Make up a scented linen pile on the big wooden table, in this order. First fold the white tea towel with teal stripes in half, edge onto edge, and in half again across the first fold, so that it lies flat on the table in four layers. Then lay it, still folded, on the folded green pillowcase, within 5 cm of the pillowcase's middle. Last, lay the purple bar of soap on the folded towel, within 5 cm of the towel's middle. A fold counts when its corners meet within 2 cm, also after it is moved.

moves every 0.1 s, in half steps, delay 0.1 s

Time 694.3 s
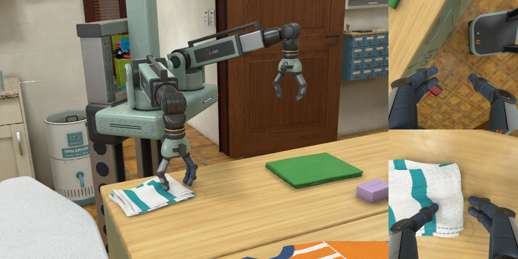C518 R483637544499600500583501555055t500463645i512536646m488536646e478574568 L592600657500600500418500557058t500538646i512463647m488463647e572545671

R495502497
R495502497t500504500i500496500m500495500
R495502497t500504500i500496500m500495500
R495502497t500504501i500496500
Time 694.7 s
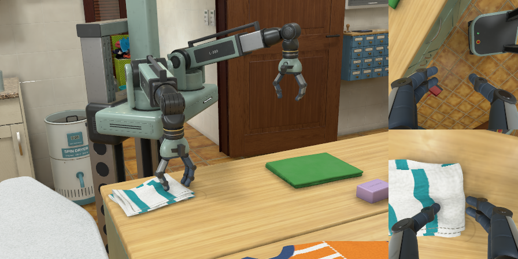C518 R482637543499600500583501555046t500468645i512531646m488530646e477574568 L591600657500600500418500557058t500538646i512463647m488463647e572545671

R495502497t500503501i500496500m500496500
R495502497t500503501i500496500m500496500
R495502497t500504500i500496500m500496500
R495502497i500496500m500496500
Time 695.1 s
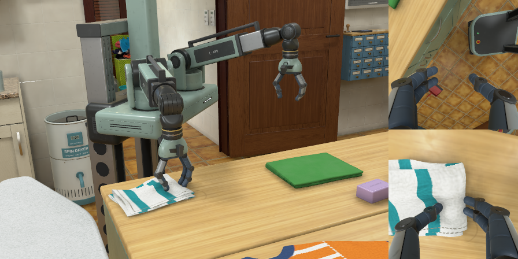C518 R481637543499600500583501555037t500472645i512527646m488526646e476574567 L591600657500600500418500557058t500538646i512463647m488463647e572545671

R495502497t500504500i500496500m500495500
R495502497t500503501i500496500
R495502497t500503501i500495500m500495500
R493502495t500503501i500501500m500495500
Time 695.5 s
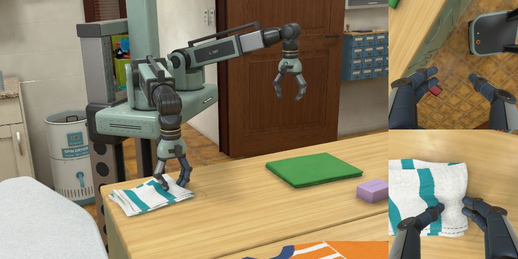C518 R480636542499600500583501555031t500476645i512524647m488523647e475574566 L592600657500600500418500557058t500538646i512463647m488463647e572545671

R493504495t500504501i500501500m500494500
R493504495t500505500m500493499
R493504495t500505500m500497499
R493504495498500499500t500505500
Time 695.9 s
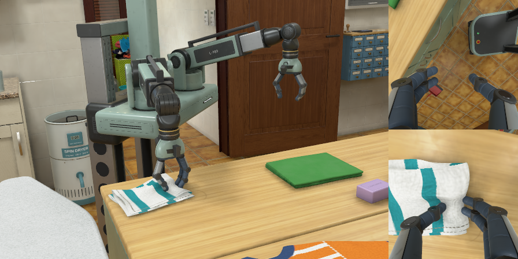C518 R479636541499600500583500555028t500479646i512526647m488523648e474574566 L592600658500600500418500557058t500538646i512463647m488463647e572545671

Rt500505500
Rt500505500m500497499
Rt500505498i500494498m500493497
Rt500516493i500485496m500483495
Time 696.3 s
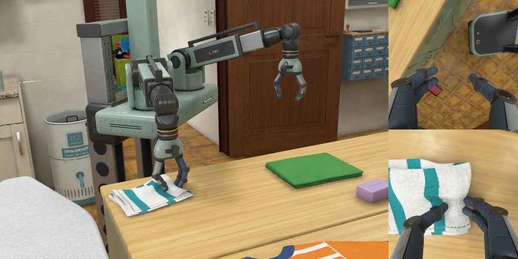C518 R478636541500600499583501555027t500482646i512527647m488525648e474574566 L591600657500600500418500557058t500538646i512463647m488463647e572545671

Rt500526486i500476492m500475491
Rt500526486i500477492m500476491
Ri500483494m500482493
Rt500517491i500485495m500483494
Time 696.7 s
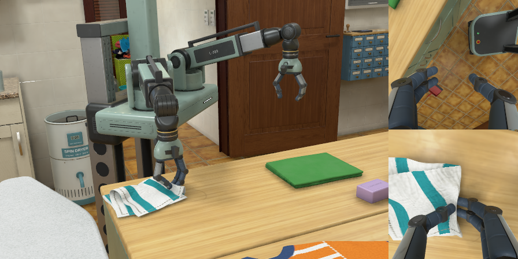C518 R478637541500600500583500555000t500496640i512513643m488512644e474575566 L591600657500600500418500557058t500538646i512463647m488463647e572545671

Ri500485494m500483493
Rt500518490m500482493
Ri500484493
Rt500519489m500481492
hold
Ri500483493
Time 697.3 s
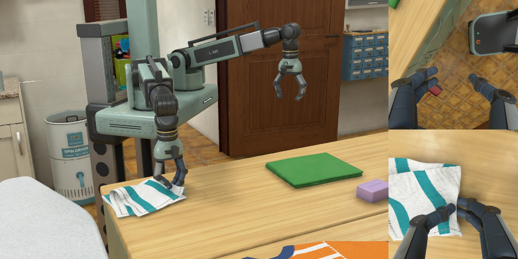C518 R478637541500600500583500555000t500496641i512513645m488512645e473574566 L591600657500600500418500557058t500538646i512463647m488463647e572545671

R506500502
R515500503500504500500
R522500503500506500500m500480491
R527498504500508500500t500520488
R531498505500508500500
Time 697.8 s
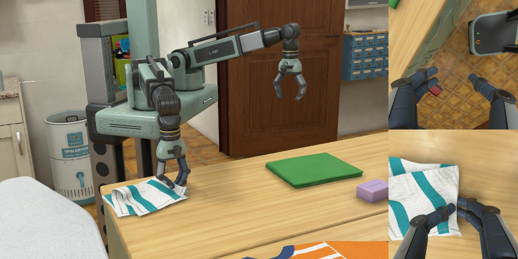C518 R481637541500600499585500553000t500496641i512513645m488511645e476574566 L591600657500600500418500557058t500538646i512463647m488463647e572545671

R540498506500510500500
R549498507501510498500i500482492
R553498508501512498500
R556500507500512500500
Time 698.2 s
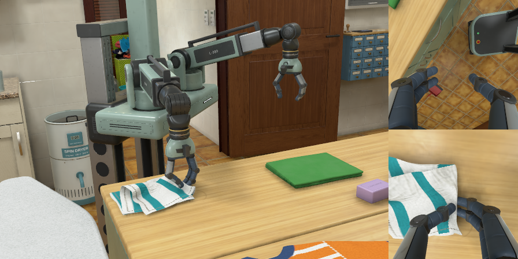C518 R490637543500600500589500546000t500496641i512513645m488512645e482574567 L591600657500600500418500557058t500538646i512463647m488463647e572545671

R559500510500512500500
R565500512500510500500
R567498513500510500500
R568498511500510500500
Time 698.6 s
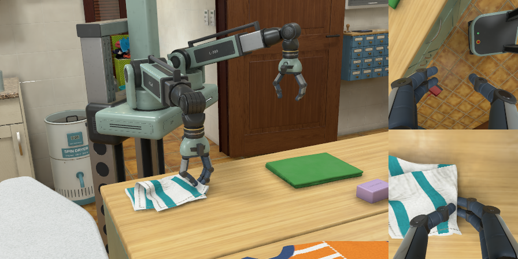C518 R502637544499600500592501540000t500496641i512513645m488512645e491574568 L592600657500600500418500557058t500538646i512463647m488463647e572545671

R568500511501510498500
R567500513501510498500
R567500513501508498500
R567498513500508500500
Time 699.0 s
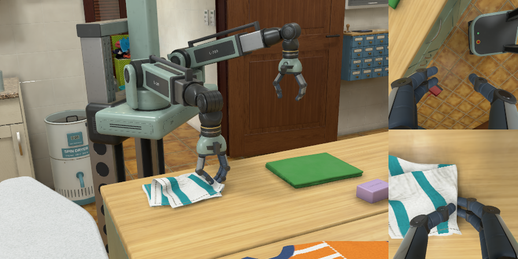C518 R514637547500600500594500535000t500496641i512513645m488511645e501574568 L591600657500600500418500557058t500538646i512463647m488463647e572545671

R567500513500506500500
R564500513500506500500
R560500513
R555498512501504498500
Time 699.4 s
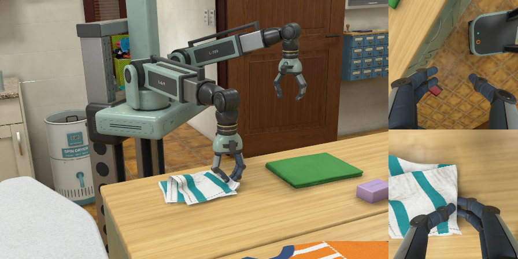C518 R524637548499600500595501532000t500496641i512513645m488511645e510574569 L592600657500600500418500557058t500538646i512463647m488463647e572545671

R549498510501504498500
R538500509
hold
hold
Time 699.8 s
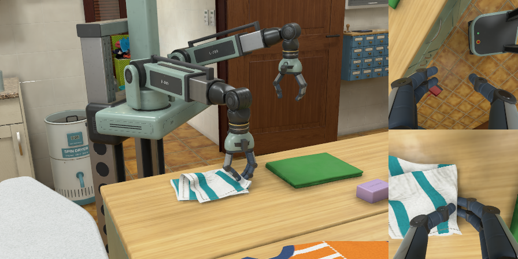C518 R531637550500600500595500530000t500496641i512513645m488511645e516574570 L592600657500600500418500557058t500538646i512463647m488463647e572545671

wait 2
R502498501t500516491i500486494m500484493
R504496501t500495500i500503499m500502499
R504494501t500469504i500523502m500524502
R504494501t500461504i500530502m500529502
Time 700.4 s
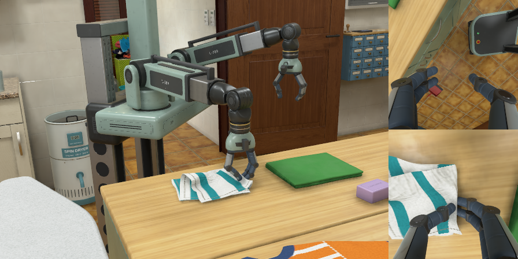C518 R531636550500600500595500530001t500495641i512514645m488512645e516574570 L592600657500600500418500557058t500538646i512463647m488463647e572545671

R503494502t500464503i500527502m500529502
R503494502t500481500i500515500m500516500
R503494502
R503494502t500499500
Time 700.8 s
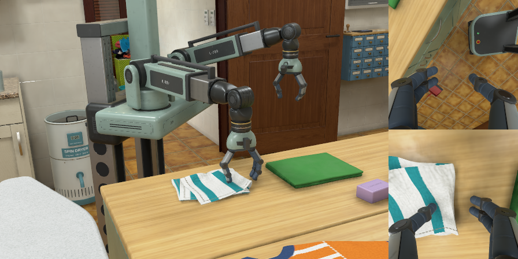C518 R532635550500600500595500530069t500456645i512543647m488542647e517573570 L592600657500600500418500557058t500538646i512463647m488463647e572545671

R504490501
R504484501
R503478500
R502472501
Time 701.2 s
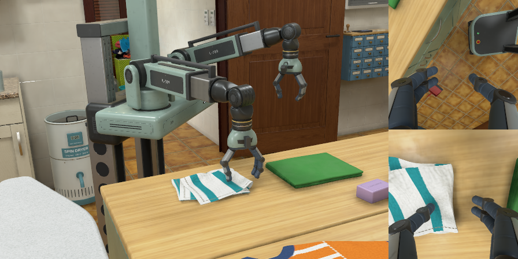C518 R533633550500600500595500530070t500456645i512543647m488543647e518572570 L592600657500600500418500557058t500538646i512463647m488463647e572545671

R499456502
R496440499
R488428496
R476424493
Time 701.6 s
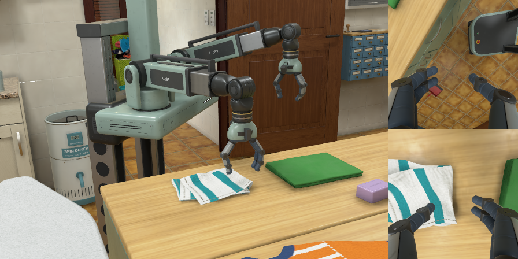C518 R532624550500600500595500530070t500456645i512543647m488543647e517564570 L592600657500600500418500557058t500538646i512463647m488463647e572545671

R453432487
R431446481
R412460475
R411472474499498502500
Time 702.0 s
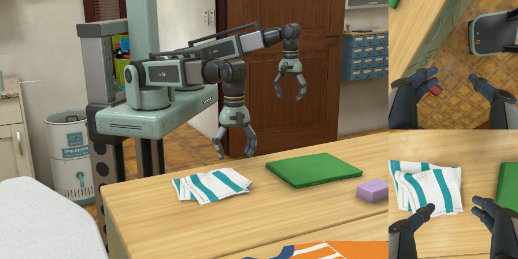C518 R523614548500600500595499530070t500456645i512543647m488543647e508556568 L592600657500600500418500557058t500538646i512463647m488463647e572545671

R437482482
R470492491
hold
hold
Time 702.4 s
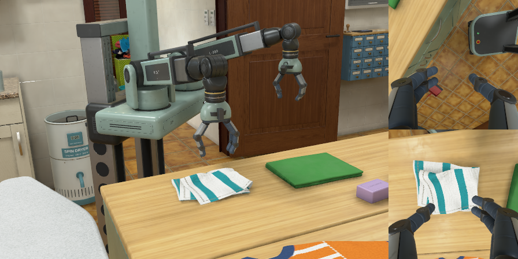C518 R513611545500600500595500531070t500456645i512543647m488543647e501554566 L592600657500600500418500557058t500538646i512463647m488463647e572545671

hold
R482502502506502485500
R463504504513502470500
R448506505518504461500
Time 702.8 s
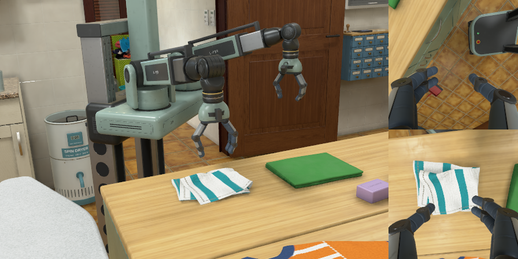C518 R509612545511599505595488530070t500456645i512543647m488543647e495555565 L592600657500600500418500557058t500538646i512463647m488463647e572545671

R447508506517502458500
R447508506517502458500
R448508505517502458500
R448508505517504458500
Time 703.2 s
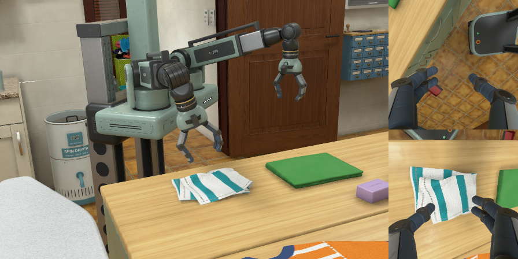C518 R500614546537592515588461525070t500456645i512543647m488543647e476559562 L592600657500600500418500557058t500538646i512463647m488463647e572545671

R448510505519504459500
R448510505519504459500
R448510505519502459500
R452512505517502458500
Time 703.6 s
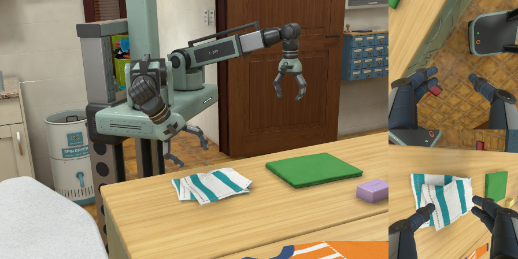C518 R491615547559577524575437518070t500456645i512543647m488543647e458567558 L591600657500600500418500557058t500538646i512463647m488463647e572545671

R457516506516502460500
R465528507513502468500
R474538509510502475500
R485546511507502480500
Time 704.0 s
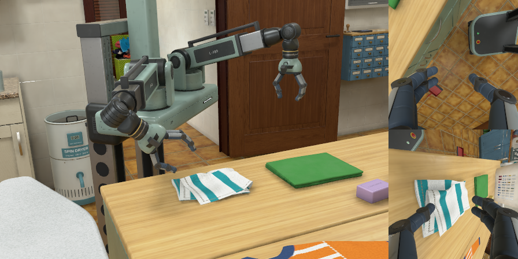C518 R486620548573563528562423512070t500456645i512543647m488543647e445579556 L591600657500600500418500557058t500538646i512463647m488463647e572545671

R493546510505502486500
R498532506503500492500
hold
R500502503
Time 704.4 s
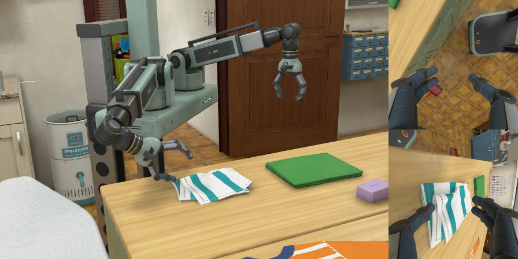C518 R485626550577557529557418510070t500456645i512543647m488543647e442587556 L591600657500600500418500557058t500538646i512463647m488463647e572545671

hold
hold
R503496500t500505500i500494500m500494500 L483502461495506497500
R504494498499500502500i500490500m500490500 L465506421490514493500
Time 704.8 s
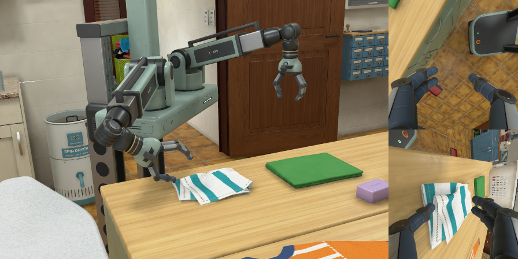C518 R485626550577557529557418510066t500458646i512541647m488541647e442586556 L590601654501600498419502559058t500538646i512463647m488463647e571545670

R506492499t500505500i500495500m500495500 L451508392487518491500
R506492499499500502500t500505500i500495500m500495500 L450508387485518490500
R506492499499500502500t500505500i500497500m500497500 L450506387485518490500
R506492499500500503500t500503499m500496499 L450506387485520490500
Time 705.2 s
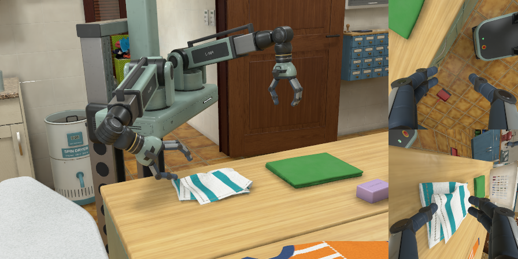C518 R486625549576558529558419510055t500463646i512535647m488535647e443585556 L582602636506599491426511566058t500538646i512463647m488463647e561547658

R506492499500500503500t500512498i500489498m500489498 L450508387485520490500
R507492500t500505499i500496499m500495499 L449508388485520490500
R507492500498500503500t500500501i500501500m500501501 L449508388482518490500
R507492500t500495501i500504501m500505501 L449508388482518490500
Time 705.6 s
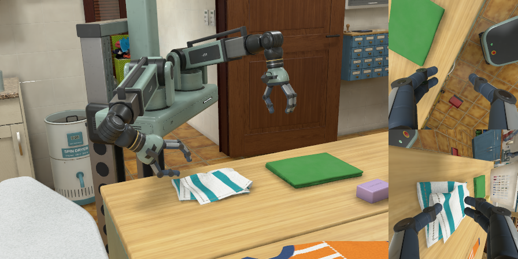C518 R487624549575559529559420510042t500470645i512530646m488529646e444584556 L573604615511598481435521573058t500538646i512463647m488463647e551549646

R506492499 L450508387482518490500
R506492499500500503500 L450508387485520490500
R506492499 L451508389485520490500
R507492500500500503500 L451506389485520490500
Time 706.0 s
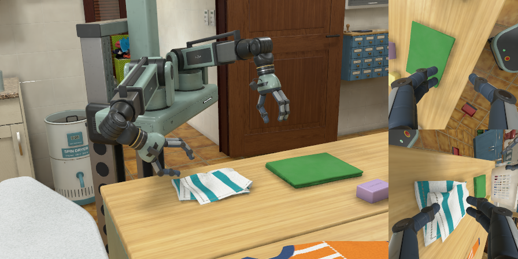C518 R488623549574561528561421511050t500466645i512532647m488533647e446582556 L562605591515594469448534578058t500538646i512463647m488463647e543552633

R507492500499500502500 L451506389484520491500
R507492500498500503500 L452508388484520491500
R506494499 L452508388484518491500
R507494500 L452508388484518489500
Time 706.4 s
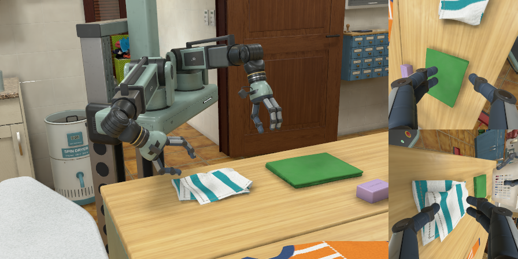C518 R489622548573562528562422511050t500466645i512532647m488533647e447581556 L554607573516591461458542580058t500538646i512463647m488463647e535555620

R507494500499500502500 L449508388484518489500
R507494500 L449508388485520490500
R508494499500500503500 L452510388484520491500
R511494498499500504500 L454516392484520491500
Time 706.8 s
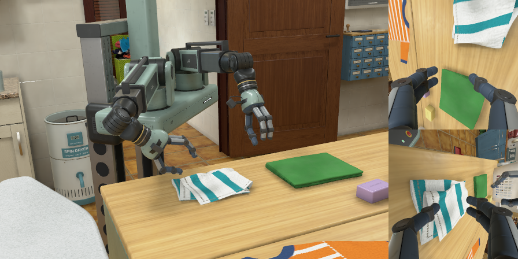C518 R490621548572563528563423511050t500466645i512532647m488533647e448580556 L544609549516585449472553580058t500538646i512463647m488463647e528558606

R527496500497500508500 L460526404487514494500
R544498499495500511500 L468532417
R560502501494500513500 L476540427
R568506501494500513500 L478544433
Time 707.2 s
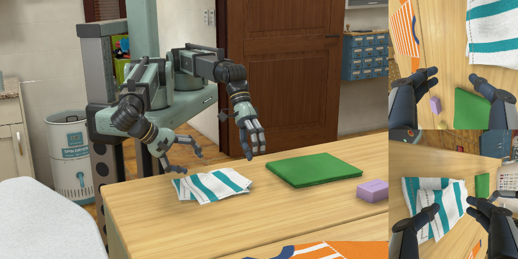C518 R498621548568569526568428514050t500466645i512532647m488533647e455578557 L538615534516582445477557579058t500538646i512463647m488463647e523565593

R570510501492500514500 L480548437
R568510501492502511500 L483546444
R546506501494502508500 L488532462
hold
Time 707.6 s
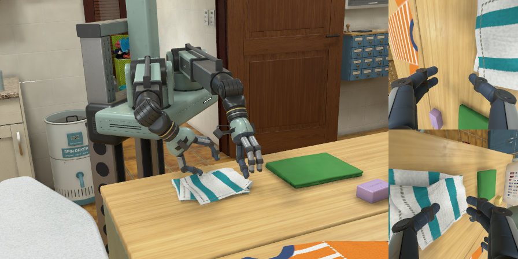C518 R507623547563574523572433516050t500466645i512533647m488533647e466576558 L535623525516582445477557579058t500538646i512463647m488463647e521572583

hold
hold
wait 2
L503496502
L503494502
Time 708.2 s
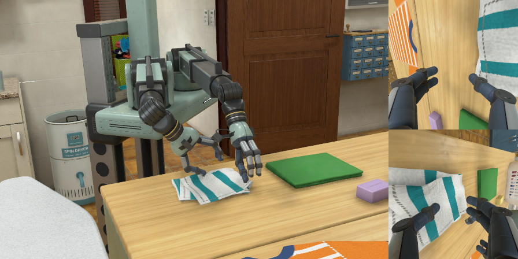C518 R508623547563574523573433516050t500466645i512533647m488533647e467576558 L535623524516582445477557579058t500538646i512463647m488463647e520572583

hold
hold
hold
R503508502 L502514501
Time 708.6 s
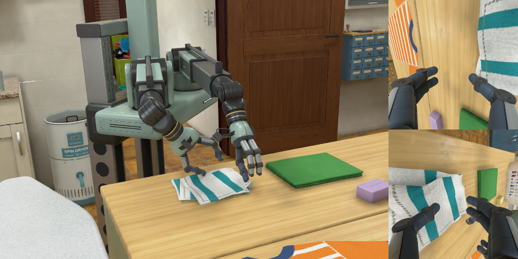C518 R508623547563574523573433516050t500466645i512533647m488533647e467576558 L535623524516582445477557579058t500538646i512463647m488463647e521572583

R503518502 L500528500
R502524501 L500536500
R502522501 L499534502
R500520503 L499526504
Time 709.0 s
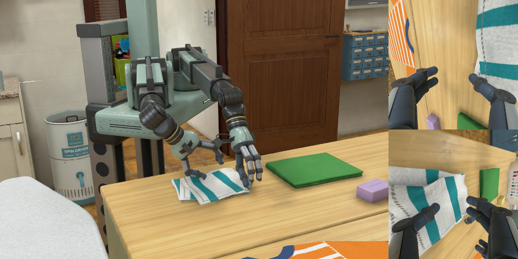C518 R508628547563574523573433516050t500466645i512533647m488533647e467579558 L535629524516582445477557579058t500538646i512463647m488463647e521577582

R500518503 L499518504
R500516503 L499514504
R500516500 L499512504
L500508503
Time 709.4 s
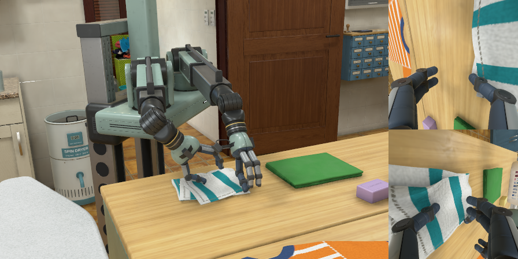C518 R508631548563574523572433516050t500466645i512533647m488533647e467582558 L534632525516582445477557579058t500538646i512463647m488463647e520580583

R502504501
Lt500501500
Lt500502500
Rt500498501
L502502501t500503500
R499500502
R497500505t500497501
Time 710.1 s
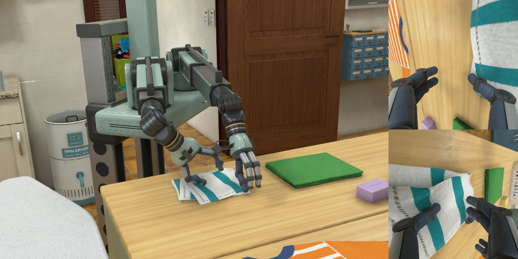C518 R508631547563574523573433516048t500467645i512533647m488533647e467583558 L534632525516582445477557579056t500536645i512463647m488463647e520580583

R493500507 Lt500504501
R490500508
R487500508t500496501
R487500508t500495501 Lt500505501
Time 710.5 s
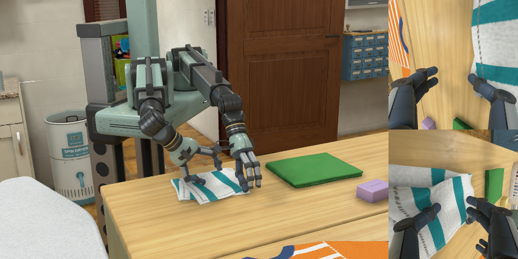C518 R507631548563574523573433516047t500468645i512533647m488533647e465583559 L534632525516582445477557579057t500537645i512463647m488463647e520580583

R487500508
R487500508t500494500
R487500508
R486500510t500493500 Lt500506501
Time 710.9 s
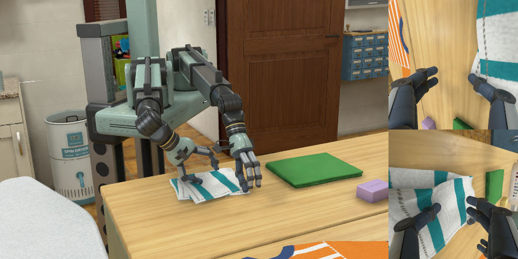C518 R504631550563574523572433516048t500468645i512533647m488533647e464583561 L534632525515582445477557579057t500537645i512463647m488463647e520580583

R486500510
R486500510t500493501 Lt500506500
R487500508
R487500508t500493501
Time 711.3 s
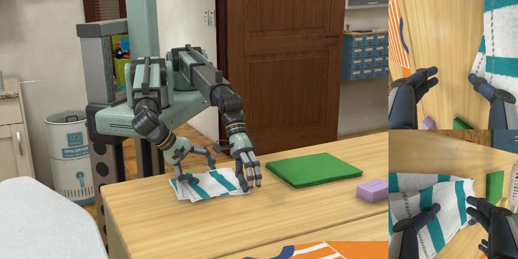C518 R502631551564574523572433516048t500467645i512533647m488533647e462583562 L534632525516582445477557579057t500537646i512463647m488463647e520580583

R486500510
R486500510t500493501 Lt500506501
hold
Rt500493501
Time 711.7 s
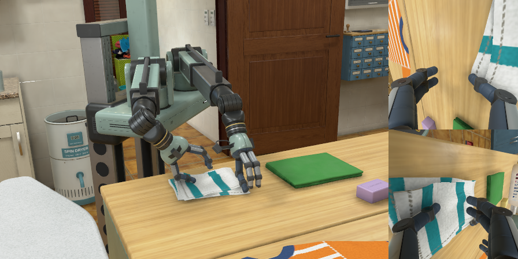C518 R499631552563574523572433516049t500467645i512533647m488533647e460582563 L534632525516582445477557579058t500538645i512463647m488463647e520580583

hold
Rt500492501
hold
R499502502
R497502505
R494502505
R491502506
R490502508
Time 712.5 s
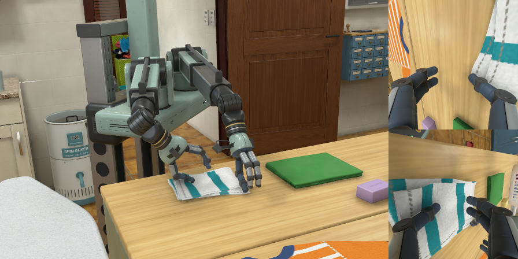C518 R498631553563574523572433516049t500467645i512533647m488533647e459582564 L534632525515582445477557579058t500538645i512463647m488463647e520580583

R490500508t500491501
R490500508
R490500508
R490502508
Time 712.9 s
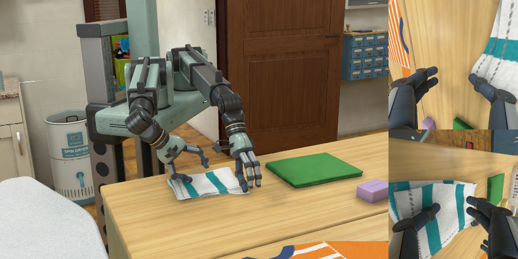C518 R497631554564574522572433516049t500467645i512532647m488533647e458582565 L534632525515582445477557579058t500538646i512463647m488463647e520580583

Rt500491501
Lt500506500
Rt500490501
hold
hold
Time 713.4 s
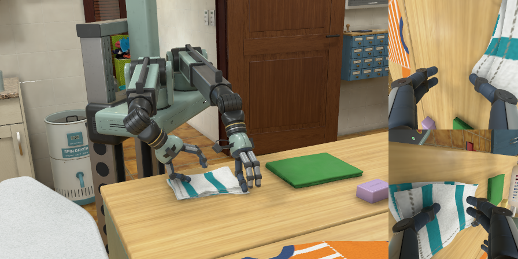C518 R496631554564574522572433516049t500467645i512533647m488533647e457582565 L534632525515582445477557579059t500539645i512463647m488463647e520580583

R498490503t500478500i500510500m500510500 L504494501t500505501
R498480503t500476499 L504480501
R499472502t500476499i500509500 L504464501t500503501
R499470502t500481498 L502450501t500499500
R500468500t500489499 L500430500t500496500
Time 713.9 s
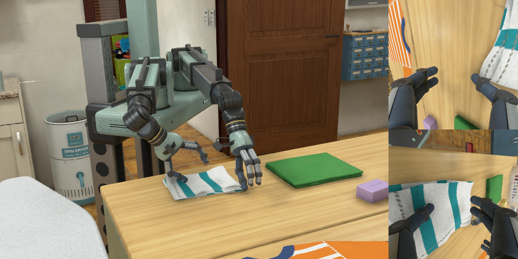C518 R496627554563574523573433516080t500445645i512542647m488542647e457579566 L534627525516582445477557579063t500543646i512463647m488463647e520575583

R502466501t500496499 L500414503t500495500
R506466502499500502500t500510501 L507408515
R510468500499500504500t500514501 L514412532502498501500
R514474500498500510500t500513501 L530436565507492505500
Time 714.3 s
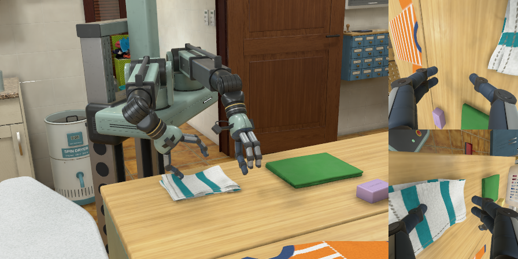C518 R496622554563575522573434516080t500446645i512542647m488542647e458574566 L535613526516582445477557579059t500539646i512463647m488463647e521562585

R518480498497500515500 L541460595511486508500
R520486499495500518500 L550482613513482509500t500500499
R521488498495500518500 L551488619513482509500
R521490498495500518500 L551492619513482509500
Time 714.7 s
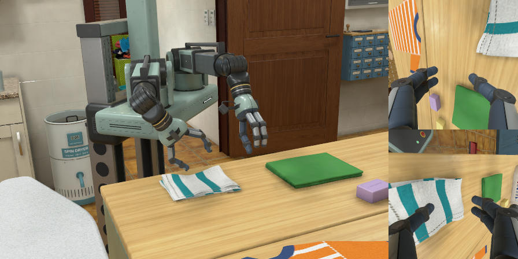C518 R499619554556580521579441517070t500455645i512542647m488542647e464569566 L542606543516586452468551580058t500538646i512463647m488463647e527556598

R522490496495500518500 L553492620513482509500
R524490497493502517500 L551492619515482510500
R524490497493502517500 L553492620515484510500
R523490499493500517500 L553492620515484510500
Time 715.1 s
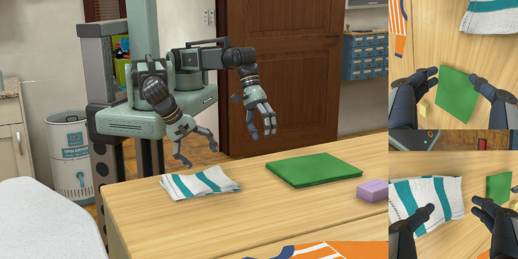C518 R503618553545588517586452519070t500455645i512542647m488542647e471566567 L552605567515591462455541579058t500538645i512463647m488463647e534553614

R523492499493500517500 L554490618513482509500
R523492499493500517500 L552492617513482509500
R524490497492500519500 L552492617514482508500
R522490496492500519500 L551492619516484509500
